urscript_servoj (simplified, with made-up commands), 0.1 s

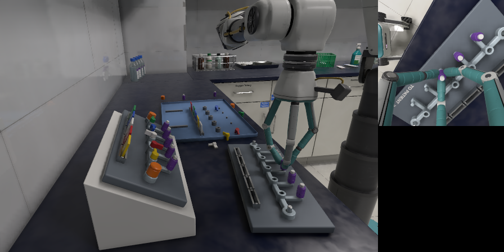R joints 63 25 -72 89 -116 93 -96, 513 -9 50, 4 3 -100, 90 -43 2, 8, tips 0 -9 198, 10 6 199, -8 6 198. Torso joints 441. Base. Camera 947 233 326, -53 -75 -38, -81 58 -2
servoj([1.1000, 0.4403, -1.2485, 1.5563, -2.0219, 1.6161, -1.6735])
rq_move(244)
set_thumb([0.000, -0.009, 0.198])
set_index([0.010, 0.006, 0.199])
set_middle([-0.008, 0.006, 0.198])
set_torso([0.441])
set_base([0.000, 0.000, 0.0000])

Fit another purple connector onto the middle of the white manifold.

servoj([1.0356, 0.4080, -1.1642, 1.5602, -2.1148, 1.6918, -1.0027])
rq_move(237)
set_thumb([0.000, 0.006, 0.193])
set_index([-0.015, -0.006, 0.187])
set_middle([0.015, -0.007, 0.187])
set_base([0.000, 0.000, -0.0003])
